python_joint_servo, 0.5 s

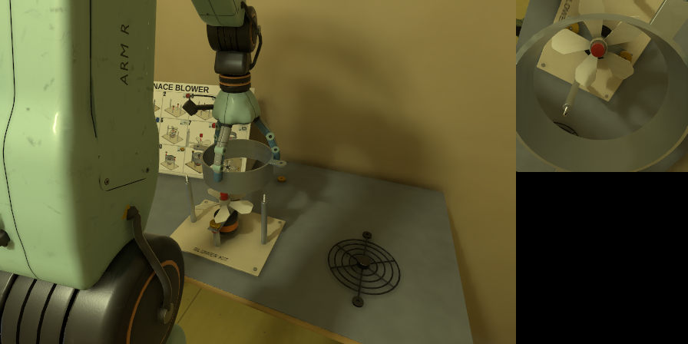R joints -10 6 116 -1 50 11, 383 71 216, 0 0 -100, 100 -1 0, 142, tips 0 -85 144, 73 41 145, -72 41 145. Torso joints 280. Base. Camera -113 -190 526, 78 34 -53, 39 -92 0
arm.servo_j([-0.180, 0.107, 2.032, -0.025, 0.874, 0.200])
arm.gripper.move(0.142)
arm.move_thumb(0.000, -0.085, 0.144)
arm.move_index(0.073, 0.041, 0.145)
arm.move_middle(-0.072, 0.041, 0.145)
torso.move(0.280)
base.move(0.000, 0.000, 0.000)

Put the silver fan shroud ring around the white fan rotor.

arm.servo_j([-0.252, 0.182, 2.142, -0.031, 0.695, 0.279])
arm.gripper.move(0.138)
arm.move_thumb(0.001, -0.073, 0.148)
arm.move_index(0.056, 0.032, 0.151)
arm.move_middle(-0.058, 0.034, 0.150)
